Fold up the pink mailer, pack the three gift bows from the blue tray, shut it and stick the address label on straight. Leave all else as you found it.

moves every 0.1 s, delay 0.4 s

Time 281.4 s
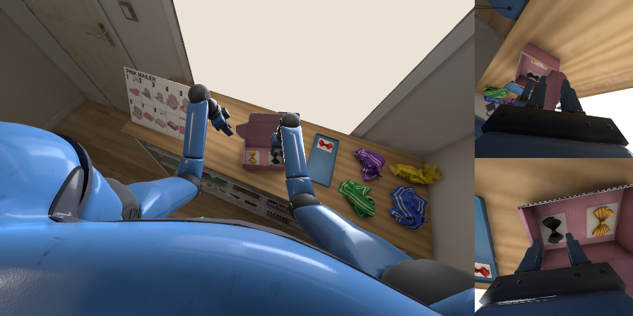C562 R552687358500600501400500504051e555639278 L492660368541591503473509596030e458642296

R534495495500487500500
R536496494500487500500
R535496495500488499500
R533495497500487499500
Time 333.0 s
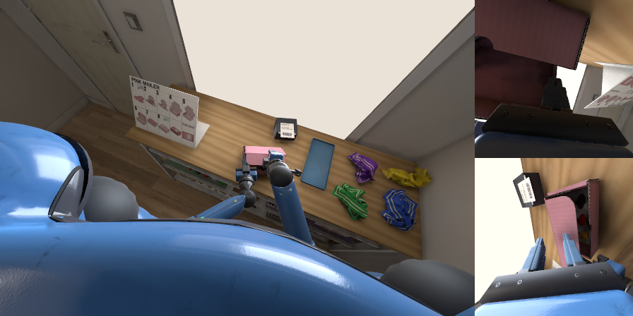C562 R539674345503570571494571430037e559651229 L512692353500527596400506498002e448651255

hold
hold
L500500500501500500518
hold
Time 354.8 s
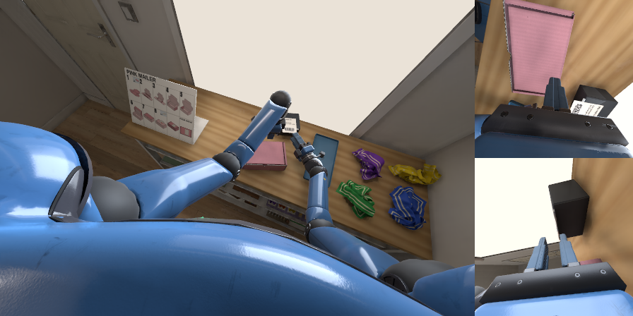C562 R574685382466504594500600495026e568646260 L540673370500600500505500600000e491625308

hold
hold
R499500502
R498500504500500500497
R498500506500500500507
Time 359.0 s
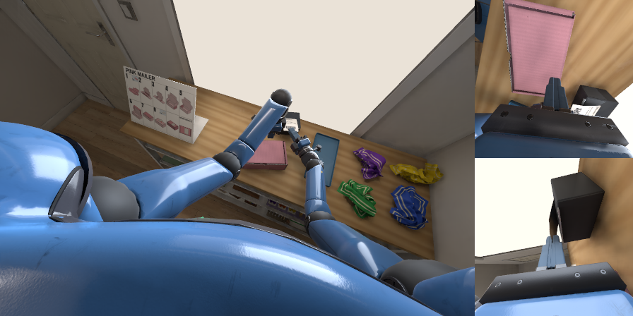C562 R569681389465503594500600497000e568644266 L540672370500600500505500600000e492625308

R500497500
R500494499
R500489498
R500484498
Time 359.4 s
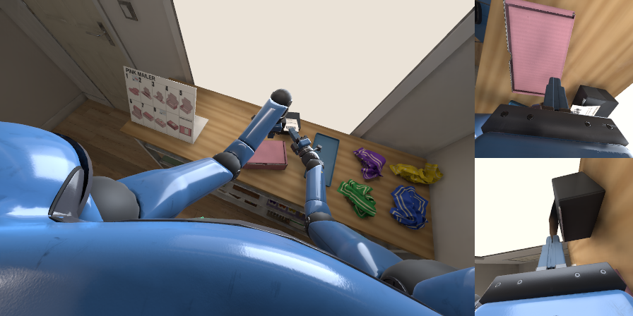C562 R570681389465503594500600497000e568645265 L540672370500600500505500600000e492626308

R500481496
R499482494
R498486492
R497490490
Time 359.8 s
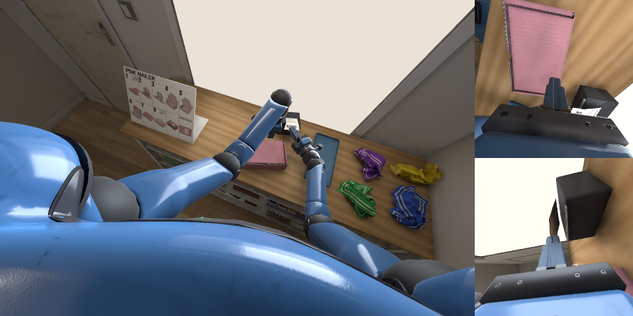C562 R570677389465502594500600497000e567645263 L540672370500600500505500600000e492626308

R497492488500499500500
R496493486
R495495482500499500500
R494495479
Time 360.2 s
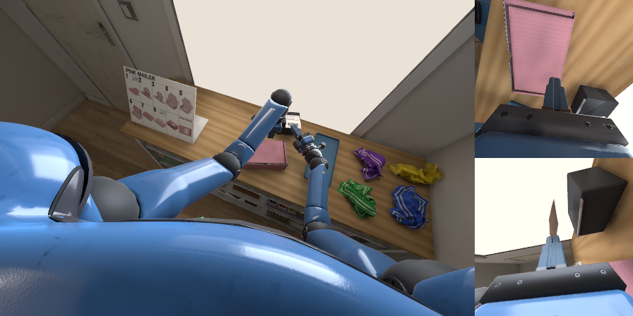C562 R569670386465503594500600497000e566647258 L540672370500600500505500600000e492626308

R493495477500499501500
R492496476
R493498478500499500500
R494499481
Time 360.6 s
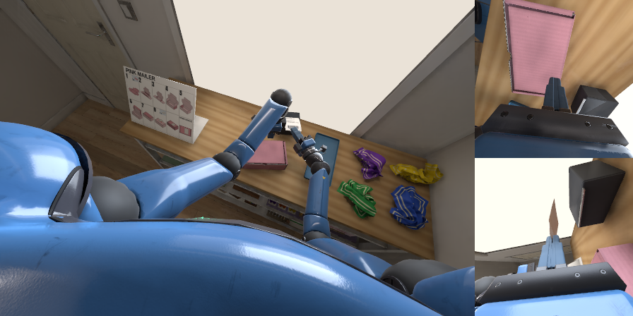C562 R567667378464503593500600497000e563650248 L540672370500600500505500600000e492626308

R495500486
R497500491
R498499496
hold
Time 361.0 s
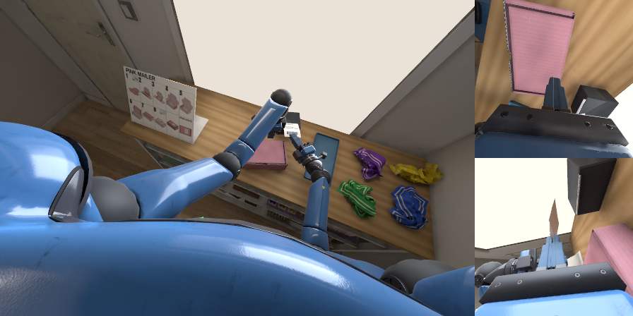C562 R564666368463503593499600496000e559651239 L540672370500600500505500600000e492625308

R500500500
hold
hold
hold
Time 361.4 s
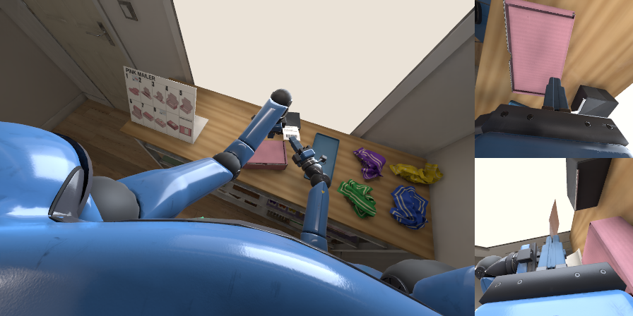C562 R563666366463503593499600496000e559651236 L540672370500600500505500600000e492626308

R499500498
R499501496
R498502493500499500500
R497502491
R496504488
R494505485500499500500
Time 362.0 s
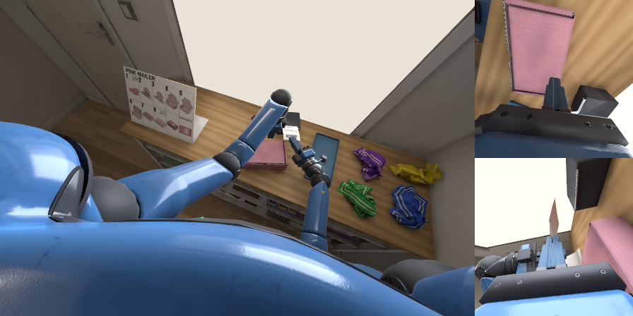C562 R563667365463503593499600496000e558651236 L540672370500600500505500600000e492626308

R493505485
R493505487500499500500
R492506488
R492506490500499500500
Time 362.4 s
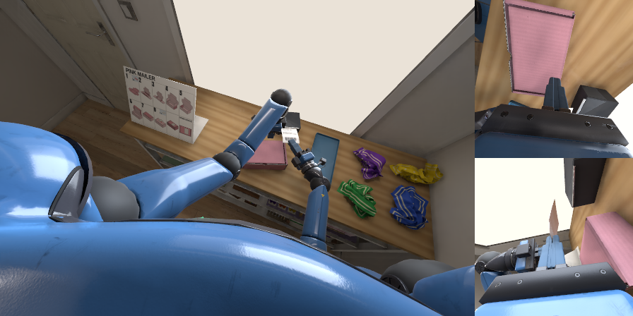C562 R562668361462503592499600496000e557651233 L540672370500600500505500600000e492626308

R493506491500498500500
R493506493
R491506494
R489506495
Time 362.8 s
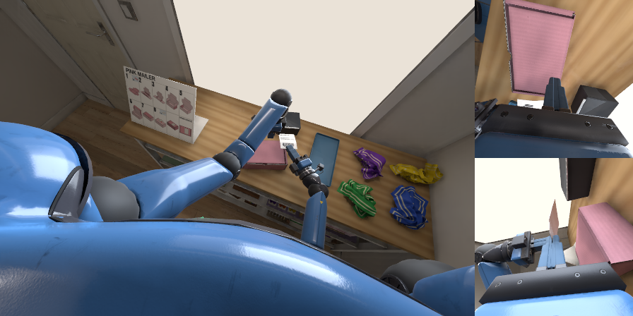C562 R559670355461504592499600496000e555651228 L540672370500600500505500600000e492626308

R488506495
R487506496
R485506498499499500500
R484506499
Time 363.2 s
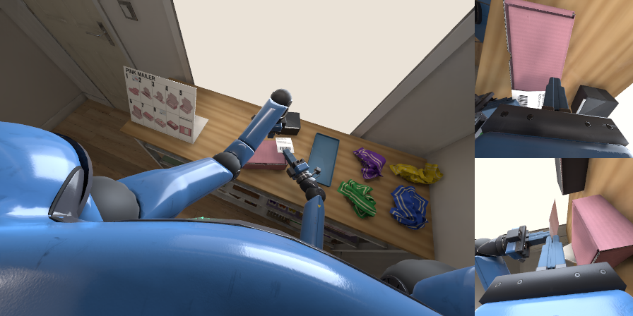C562 R555673352459504591499600496000e554651224 L540672370500600500505500600000e492626308

R482505500
R482505500
R485504501
R488504502
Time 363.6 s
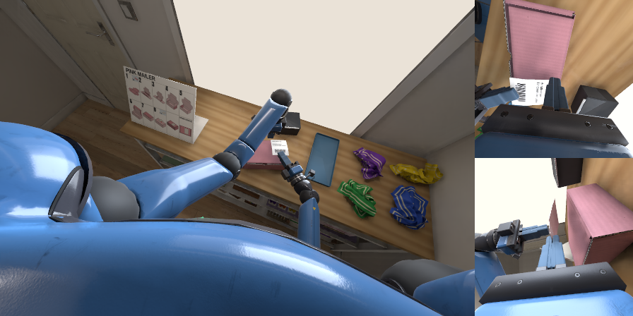C562 R549676351458504591500600495000e555650222 L540672370500600500505500600000e492626308

R491502502500499500500
R495501501
R497500500
R499500500
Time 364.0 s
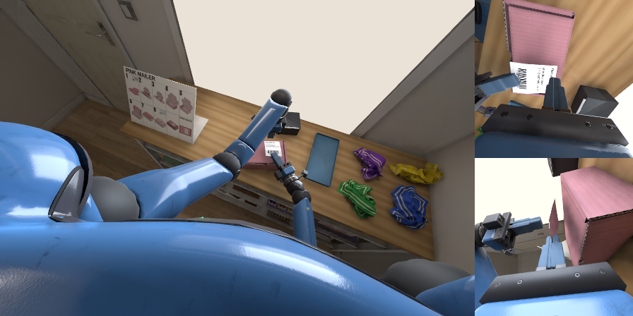C562 R542678351458504591500600495000e556650222 L540672370500600500505500600000e492626308

hold
hold
R500500499 L500501500
R500501499 L500504500500499501500
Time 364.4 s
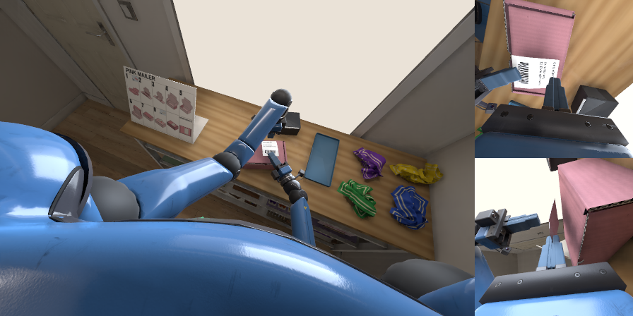C562 R540679351458504591499600495000e556650222 L540672370500600500505500600000e492626308

R500503499 L500508499
R500504500 L500510498
R500503499500501500500 L500512497
R499503499 L500513497500499500500
R499504499 L499513498
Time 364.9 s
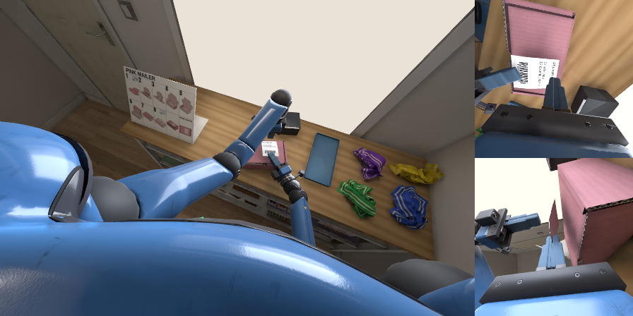C562 R540679351458504591500600495000e556650223 L541673370499600500504500600000e492625308

R500504499 L499513498
L500512498500499500500
R500501499 L500511498
L500509498
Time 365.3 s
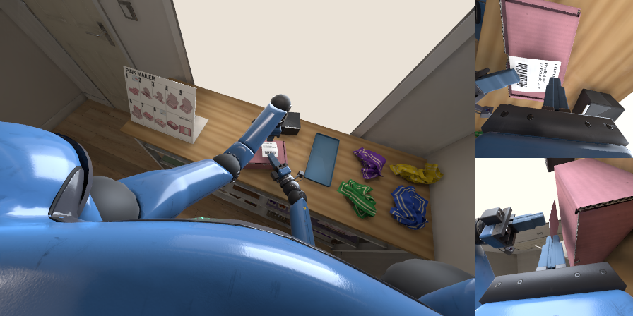C562 R539681351458504591500600495000e556650222 L541678369499600500503500600000e491626307

R500501500 L500506499
L500503500
L500502500
R500500501 L500502500
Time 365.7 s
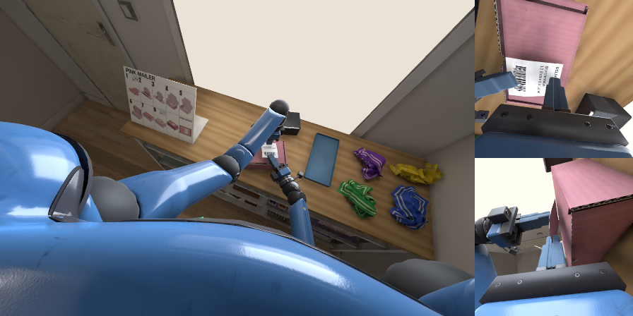C562 R539682350459504591500600495000e556650223 L540684368499600500502500600000e491627306

L500503500
R500500501 L500504500
R500500501 L500503500
R500500501 L499502500
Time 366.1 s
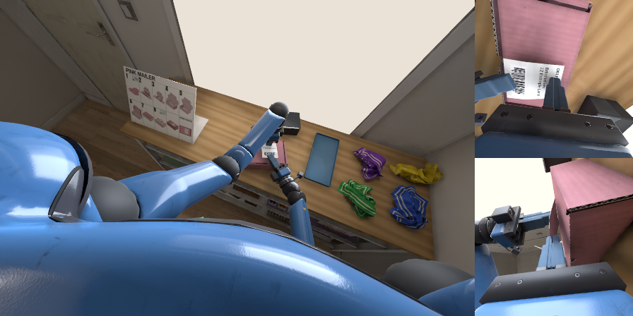C562 R540682351459504591500600495000e556650223 L540686368499600500502500600000e491627306

R500500501 L499502500
hold
hold
hold
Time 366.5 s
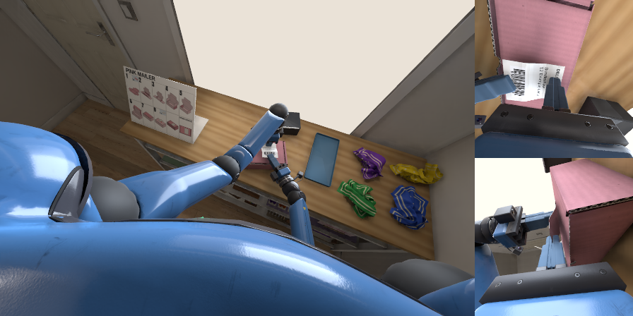C562 R540683351459504591500600495000e556651223 L541687368499600500502500600000e491627306

hold
R500499500
hold
hold
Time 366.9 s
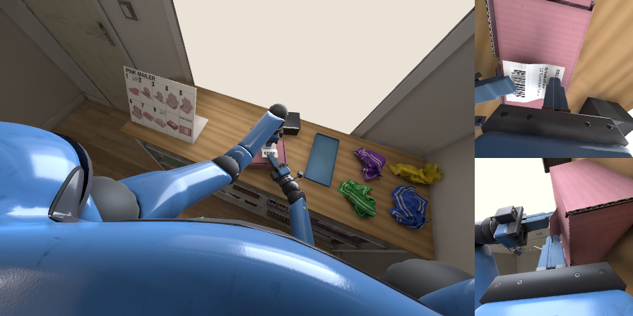C562 R540683351459504591500600495000e557651224 L540688368499600500502500600000e491627306

hold
L500501500
L500502500
hold
